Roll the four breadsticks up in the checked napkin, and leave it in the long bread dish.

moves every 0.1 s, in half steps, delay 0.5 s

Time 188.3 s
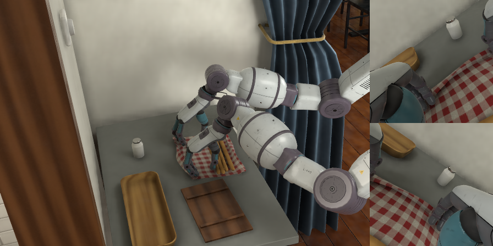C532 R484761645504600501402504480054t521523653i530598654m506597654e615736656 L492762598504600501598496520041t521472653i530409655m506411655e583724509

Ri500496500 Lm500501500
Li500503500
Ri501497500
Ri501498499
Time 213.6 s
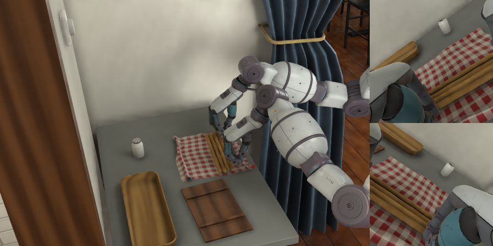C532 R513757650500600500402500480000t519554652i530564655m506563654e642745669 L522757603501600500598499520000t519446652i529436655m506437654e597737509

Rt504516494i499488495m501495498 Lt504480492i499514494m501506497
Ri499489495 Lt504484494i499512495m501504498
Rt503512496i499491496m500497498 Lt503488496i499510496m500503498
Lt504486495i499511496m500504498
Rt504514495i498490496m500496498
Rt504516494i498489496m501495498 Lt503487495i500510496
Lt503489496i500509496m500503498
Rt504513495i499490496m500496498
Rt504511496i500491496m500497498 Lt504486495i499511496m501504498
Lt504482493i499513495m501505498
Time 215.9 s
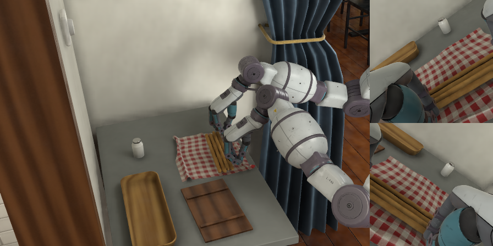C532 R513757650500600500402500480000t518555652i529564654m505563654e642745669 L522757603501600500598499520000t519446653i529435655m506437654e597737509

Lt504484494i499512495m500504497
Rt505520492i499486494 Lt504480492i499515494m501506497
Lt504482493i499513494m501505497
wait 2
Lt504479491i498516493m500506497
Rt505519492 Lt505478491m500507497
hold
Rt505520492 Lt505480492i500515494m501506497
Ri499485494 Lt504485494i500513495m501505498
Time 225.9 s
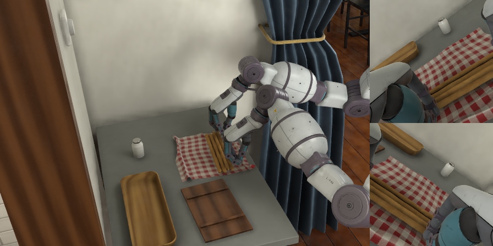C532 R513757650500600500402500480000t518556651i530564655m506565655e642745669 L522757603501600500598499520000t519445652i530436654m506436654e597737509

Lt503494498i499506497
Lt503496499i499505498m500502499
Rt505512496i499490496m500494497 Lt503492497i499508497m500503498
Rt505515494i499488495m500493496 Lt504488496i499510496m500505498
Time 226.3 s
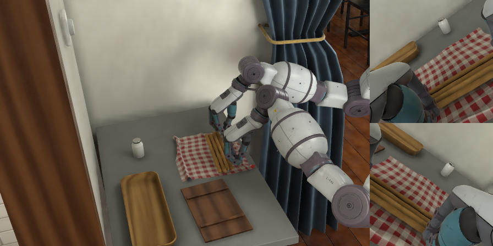C532 R513757650500600500402500480000t518556652i531564655m506565655e642745669 L522757603501600500598499520000t519445652i530436655m506436654e597737509

Lt504490497i499509497m500504498
Rt505513495i498490496m501494497 Lt504490496i500510496
Rt505515495i498488495m501493497 Lt504493497i500507497m501503498
Rt505515494 Lt503495499i500506498m501502499
Rt505513495i499489495m500494497 Lt504487496i499510496m501504498
Rt505509497i499491497m500495498 Lt504482493i499514494m501506497
Rt505510496m501495497 Lt503492497i499508497m500503498
Li499507497
Rt505507498i500493497m501496498 Lt503490497i498509497m500504498
Rt505513495i499489495m500494497 Lt504488496i499510496
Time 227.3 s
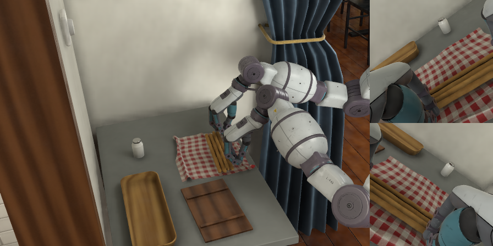C532 R513757650500600500402500480000t518556652i530564654m506565655e642745669 L522757603501600500598499520000t519445652i530435655m506436654e597737509

Rt505515495i499488495m500493497
Rt505515494 Lt503493497i499507497m501503498
Rt506514495i499489495 Lt503492497i499507497
Rt505509497i500492497m501496498 Lt504490496i499509496m500504498
Rm501495498 Lt504482493i499514494m500507497
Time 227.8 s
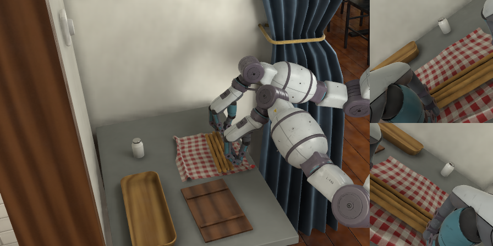C532 R513757650500600500402500480000t518555652i530563655m506565655e642745669 L522757603501600500598499520000t519445652i530435655m506436654e597737509

Rt505510496i500491496m501495497 Lt505481493i498515494
Rt505510496i499491496 Lt505482493i498514494
Rt505511496 Lt504488496i499510496m501504498
Rt506520492i498485494m501492496 Lt504492497i500508497m501503498
Rt506523491i498484493m501491496
Rt506521492 Lt504490497i499509497m500504498
Rt506513495i500489495m500494497 Lt504486495i499512496m500505498
Rt506507498i502493498m500495498 Li499512495
Lt503494498i499507497m501503499
Ri500492497 Lt503496499i499505498m501502499
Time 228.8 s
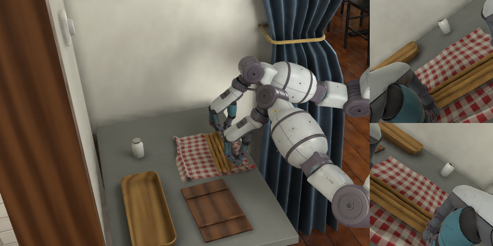C532 R513757650500600500402500480000t518556651i530563654m506565655e642745669 L522757603501600500598499520000t519445652i530436655m506436654e597737509

Rt504503499i499496498m501497498 Lt504493498i499507498
Rt504502500i499497499m501498499 Lt504491497i499508497m500503498
Rt504505499i499495498m501497498 Lt503493498i499507497
Rt505510497i499492497m501495498 Lt503496499i499505498m500502499
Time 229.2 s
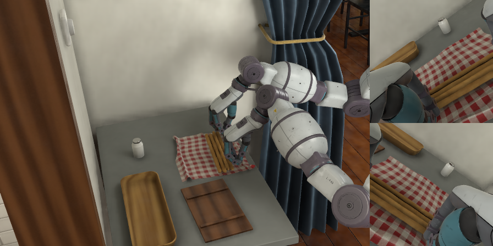C532 R513757650500600500402500480000t517556652i529564655m505565655e642745669 L522757603501600500598499520000t519445652i530436655m505436654e597737509

Rt504506498i499494497m500496498 Lt503492497i499507497m501503498
Rt504506498 Lt504491497i500508497
Rt504507498
Rt505510497i499491497m501495497 Lt504487496i499511496m500505498
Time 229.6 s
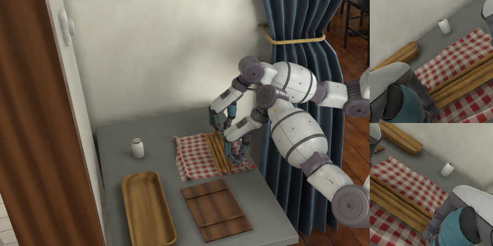C532 R513757650500600500402500480000t518555652i530564655m506565655e642745669 L522757603501600500598499520000t519445652i530435655m506436655e597737509

Rt505511496 Lt504487495i499511495
hold
Rt505508498i500492497 Lt503493497i499507497m501503498
Rt505508497 Lt504489496i498510496m501504498
Lt504485494i498512495m501506497
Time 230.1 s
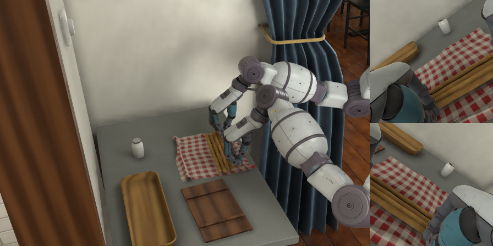C532 R513757650500600500402500480000t518555652i530564654m505565655e642745669 L522757603501600500598499520000t519445652i531435655m506436654e597737509

Lt505480492i499516493m500507496
Rt505512496i499490496m500494497 Lt505481492
Rt505516494i499488494m500493496 Li499515494
Lt505483493i499514494m501506497
Rt505513495i499490496m501494497 Lt505482493
Rt505517494i498487495m501493497 Lt505483493
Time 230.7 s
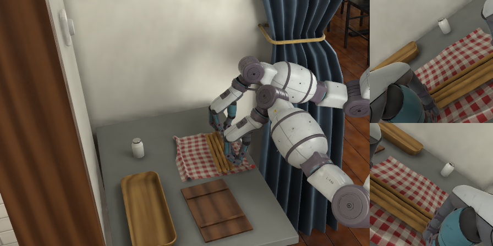C532 R513757650500600500402500480000t518555652i530564655m506565655e642745669 L522757603501600500598499520000t519445652i529435655m506436654e597737509

Rt505518493m501492496
Rt505513495i498489495m501494497
Rt505507498i499493497m501496498
hold
Rt505511496i500491496m500494497
Ri500490496
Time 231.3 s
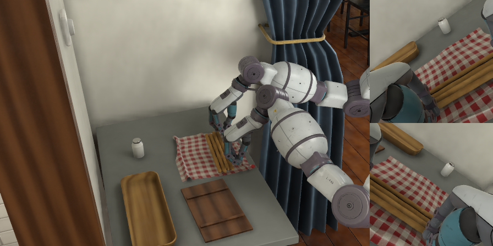C532 R513757650500600500402500480000t518556652i530563655m505565655e642745669 L522757603501600500598499520000t519444652i531436654m505436654e597737509

hold
Rt505511496m501494497
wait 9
R508506503 L504506500
R520514507499502498500 L512514504501500502500
R521520509 L513520506
R510518505 L506520504
R501514502 L501518502
R497514499t507526488i497477490m501486494 L500514500t506474488i497523490m501513495
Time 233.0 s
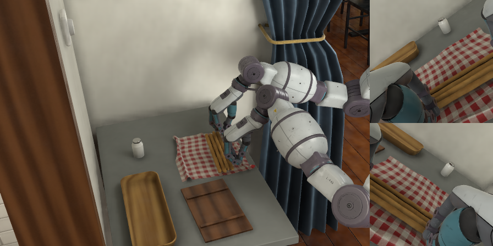C532 R513757650500600500402500480000t518556652i531564654m505565655e642745669 L522757603501600500598499520000t519444652i531436654m505436654e597737509

R500510500 L499508498
hold
Ri497480491
hold
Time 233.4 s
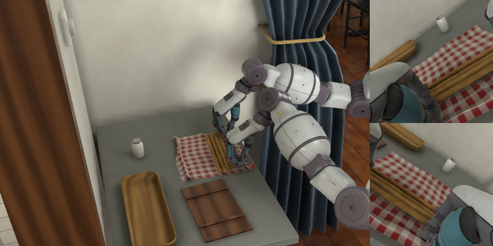C532 R517761652501600500402501481000t518556652i531564654m505565655e646746670 L524761604500600500598500520000t519444652i531436654m505436654e599739509

hold
hold
Ri499479490 L501506502
R503506503 L505504502
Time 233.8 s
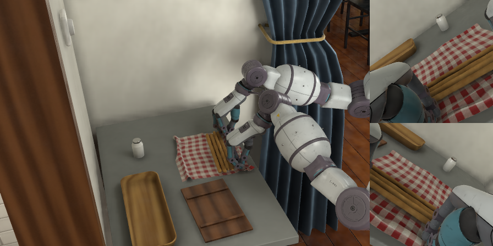C532 R516762651500600500402500481000t518557651i532560654m504561654e646746669 L524762604500600500598500520000t519444652i531438654m504439654e600739509

R510504503 L512502504
R519504504 L523502504
R526502505 L530502506
R529502508 L535502508
R529502508 L535502508
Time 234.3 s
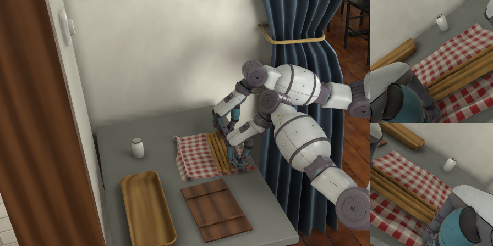C532 R517762651500600500402500481000t517556651i530561654m504561654e647746669 L524762604500600500598500520000t519444652i531438654m504439654e600739509

R523502504 L528502506
R516502503 L520502503
R509502501
L503502501
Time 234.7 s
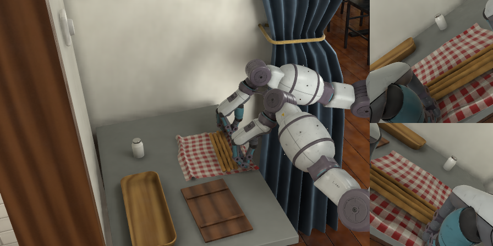C532 R521762652500600500402500481000t517556651i531560654m504561654e650747670 L529762605500600500598500520000t519444652i531438654m504439654e601741509

hold
hold
hold
hold
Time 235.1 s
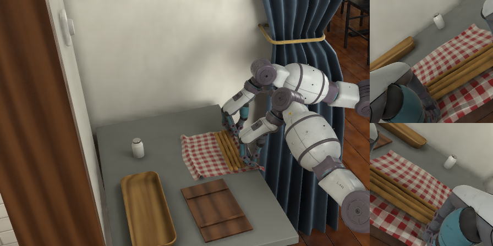C532 R525762653500600500402500481000t517556651i531560654m504561654e654747672 L535762606500600500598500520000t519444652i531438654m504439654e604743509

hold
R500486500500500504500 L502486499500500504500t506474488i497518492
R501470502498500511500t506513494i499492496m502498497 L504470499498500511500t505486494i498510496m502501498
R501464504496500519500t504486501i500517503m501518501 L505464502496500519500t503513501i499488501m500481502
R506470504496500523500t504469502i501534501m500530500 L506472504496500523500t503529503i497466502m499469501
R506482504494500528500t503464503i501531501m500534502 L506482504494500528500t503532503i499469501m499472501e492494486
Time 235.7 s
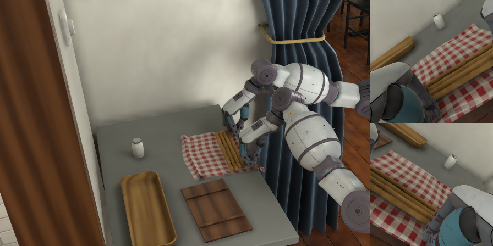C532 R525762653501600500402501481000t517556651i531560654m504561654e655747672 L535762606500600500598500520000t519444652i531438654m504439654e604743510

R506492504491500533500t501471501i499519499m502520500 L506492504491500533500t501529501i498475500m502484499e494494483
R507502506493500537500i498510499m502510500 L507500506492500535500i499488498m502489499e499500485
R511510507493500537500m501503499 L511506507494500534500i499494499e504504488
R517518504494500534500 L517514504494500534500
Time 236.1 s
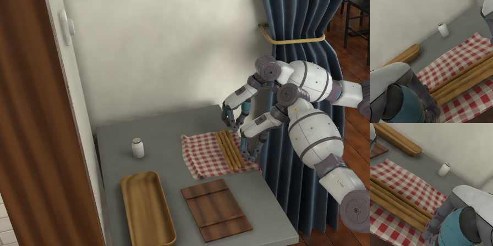C532 R525756654491600498402491481000t519553651i531567655m504570654e657748673 L535756606490599498597510520000t519447651i531435655m505430655e603742509

R521522505494500534500 L521522505493500533500
R521524505495500527500 L521526505495500526500
R517520504496500519500 L515520505496500517500
R507512502 L508510503499500509500
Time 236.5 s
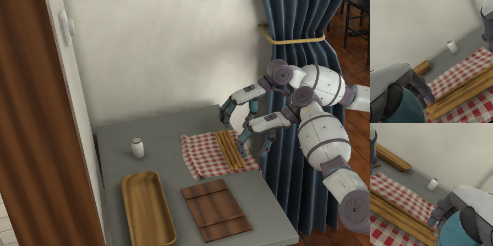C532 R525754654467594493408466482057t521519653i530595655m506597655e670752669 L536754607466594493592535518056t522480654i530403655m506405655e602741506

R503508501499500503500
R500502500
hold
hold
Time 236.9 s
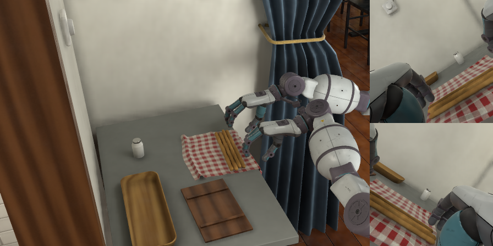C532 R529757655447584489417446483060t521518653i530598655m506598655e686754665 L539758608446584489582555517060t522482653i530402655m506402654e605743504

hold
hold
hold
L500498500
hold
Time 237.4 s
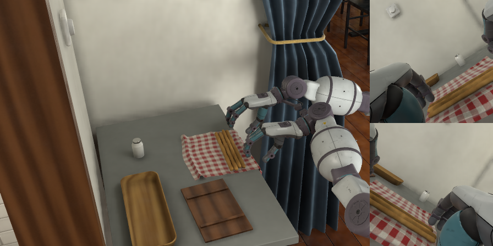C532 R529758656445583489419444484060t521518653i530598655m506598655e690754665 L539758608444582489581557517060t522482653i530402655m506402654e606744504

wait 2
R502506499500500504500 L502504499498500505500
R506512498498500511500 L506510498496500512500
R509522496497500520500e537496503 L511516494496500519500e500500489
R511526496495500526500e543484522 L512520491497500525500
R511526494494500524500e539472545 L508520493494500524500
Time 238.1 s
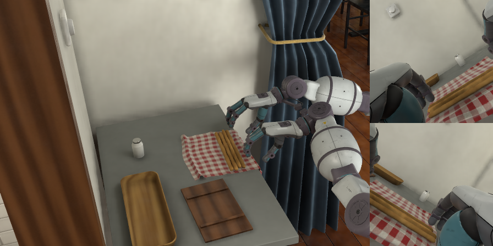C532 R529758656445583489419444484060t521518653i530598655m506598655e690754665 L540758608444582489581557516060t522482653i530402655m506402654e606744504

R507520497495500521500e526460567 L507518495494500519500
R505516496496500519500e509436603 L506514498496500517500
R504520499496500517500e491414629 L507514497497500516500
R503520497496500517500e469404632 L505514496498500518500e515510499
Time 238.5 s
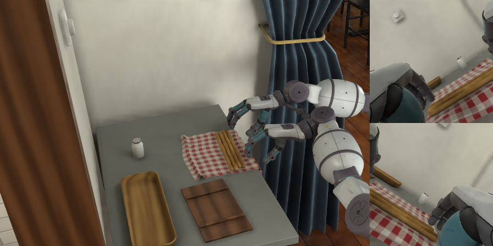C532 R530761655439578488424437484060t521518653i530598655m506598655e694754666 L540760607438577488576563515060t522482653i530402655m506402654e606744503

R504522499497500514500e459414607 L499516496497500516500e525516499
R494518500499500509500e462454557 L487514494e525516497
R481514496 L478508493e511506496
R477510491 L478508493
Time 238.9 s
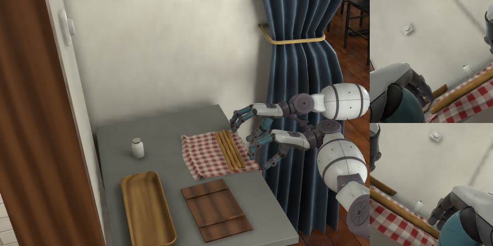C532 R531765654427567486434426487060t521518653i529598655m506598655e700745680 L542763606427566485565575513060t522482653i530402655m506402654e607744502

R478502493 L481502494
R479504495 L483502496
R481502496 L486500497
hold
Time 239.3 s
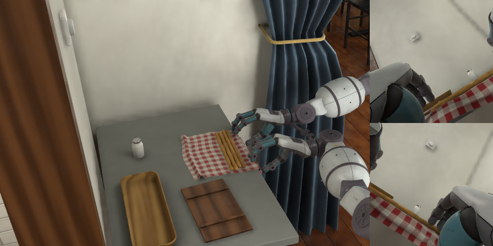C532 R531768654420558484443419489060t521518653i529598655m506598655e693729700 L541765605420558484557581511060t522482653i530402655m506402654e611747502

L497500499
hold
Ri501500499
hold
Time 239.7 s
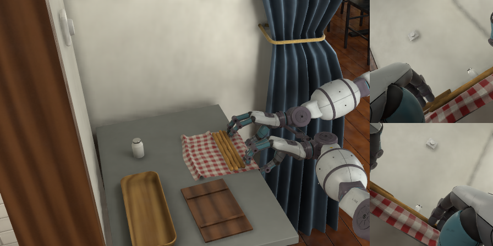C532 R526770652420558484443419489060t521518653i529598655m506598655e688731699 L537766604420558484557581511060t522482653i530402655m506402654e610747501

hold
R498500501
R498498501i499500501
hold
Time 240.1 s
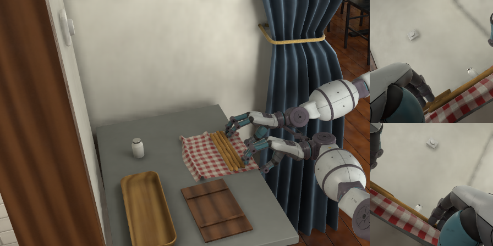C532 R525770652420559484443419489060t521518653i529598655m506598655e687732698 L536766604420558484557581511060t522482653i530402655m506402654e610746501

hold
hold
hold
R500490500 L498494501
R497480499501500497500 L498488501499500498500
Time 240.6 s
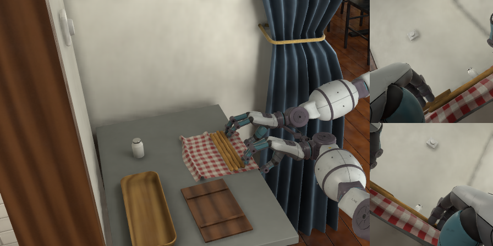C532 R525770652420559484443419489060t521517653i530598654m506598655e687732698 L536766604420558484557581511060t522482653i530402655m506402654e610746501

R497474499 L497484499t500499500
R499476498500500496500 L497484499501500497500
R497476499 L497484499500500496500
R499478498501500497500 L498484501500500496500
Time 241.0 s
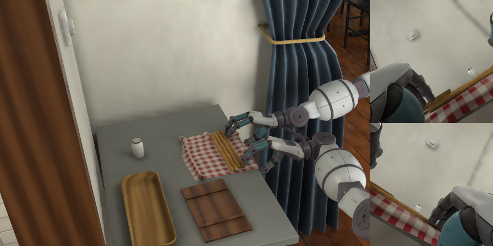C532 R525770652421559484442419489060t521517653i529598655m506598655e687732698 L536766604420558484557581511060t522482653i530402655m506402654e610746501

R498478501500500496500e515548432 L496484500500500496500t499498499
R499482503500500496500e510548430 L496482500501500497500t499497499
R497482503500500496500 L497484499501500497500e490494497
R500486500 L497488499500500496500t500497500e490494497
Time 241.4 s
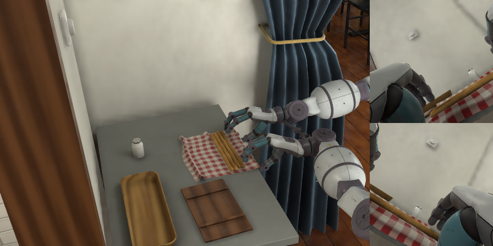C532 R524764652422561484440421488060t521517653i529598655m506598655e690737693 L535763604421560484559580512061t521484653i530402655m506402654e609746501

R498488501 L498490501
L500498500
Lt501497500
hold
